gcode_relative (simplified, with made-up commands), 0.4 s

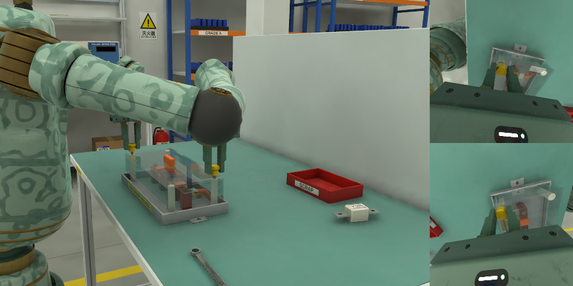R 461 -163 113, 0 0 -100, -100 0 0, 22. L 352 150 115, 0 0 -100, 100 -1 0, 22. Base. Camera 23 -1006 392, 45 86 -22, 89 -46 0

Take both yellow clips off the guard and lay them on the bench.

T1 G91 G1 X-1.0 Y0.5 Z22.7 A0.0 B0.0 C0.0 S0.0
T2 G91 G1 X0.3 Y-0.2 Z22.0 A0.0 B0.0 C0.0 S0.0
